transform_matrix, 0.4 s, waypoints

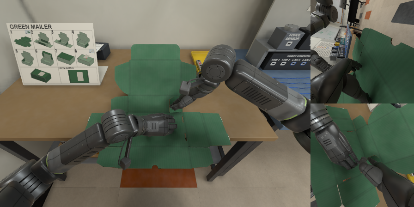R 469 -133 863, -33 -24 -91, 74 54 -41, 41, tips 55 91 68, 27 144 96, 5 150 106, -18 144 98, -39 125 84. L 467 -13 794, 58 -6 -81, 3 100 -5, 92, tips 10 6 124, 19 -102 125, 4 -100 125, -13 -102 122, -28 -100 104. Base. Head 0 37. Camera 163 0 1262, 69 0 -73, 0 -100 0
right matrix: -0.593 0.735 -0.329 0.469 0.806 0.541 -0.243 -0.133 -0.001 -0.409 -0.913 0.863; gripper: 0.041; thumb: 0.055 0.091 0.068; index: 0.027 0.144 0.096; middle: 0.005 0.150 0.106; ring: -0.018 0.144 0.098; little: -0.039 0.125 0.084
left matrix: -0.814 0.033 0.579 0.467 -0.002 0.998 -0.060 -0.013 -0.580 -0.050 -0.813 0.794; gripper: 0.092; thumb: 0.010 0.006 0.124; index: 0.019 -0.102 0.125; middle: 0.004 -0.100 0.125; ring: -0.013 -0.102 0.122; little: -0.028 -0.100 0.104
base: 0.000 0.000 0.000
head: 0.001 0.645

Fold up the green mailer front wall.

right matrix: -0.831 0.509 -0.223 0.453 0.554 0.790 -0.263 -0.200 0.042 -0.342 -0.939 0.884; gripper: 0.044; thumb: 0.054 0.091 0.068; index: 0.028 0.146 0.093; middle: 0.004 0.158 0.096; ring: -0.018 0.145 0.097
left matrix: -0.821 0.031 0.571 0.466 0.000 0.999 -0.055 -0.012 -0.572 -0.045 -0.819 0.787; gripper: 0.077; thumb: 0.015 0.001 0.125; index: 0.021 -0.098 0.126; middle: 0.004 -0.099 0.125; little: -0.028 -0.101 0.105
